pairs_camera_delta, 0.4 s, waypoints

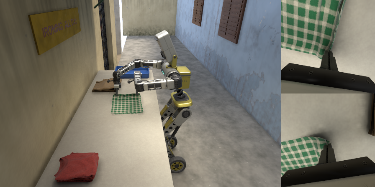R -241 8 1926, -4 91 40, -8 -40 91, 2. L -38 0 1939, -2 92 40, -9 -40 91, 2. Base. Camera 923, -1 -89 -45

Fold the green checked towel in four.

R: position x=+1 y=-14 z=-15 rotation rx=+0.0 ry=+0.0 rz=-0.1 grip=-2 | L: position x=+1 y=-14 z=-15 rotation rx=-0.1 ry=+0.1 rz=-0.1 grip=-2 | base forward=+0 left=+0 turn_left=+0.0
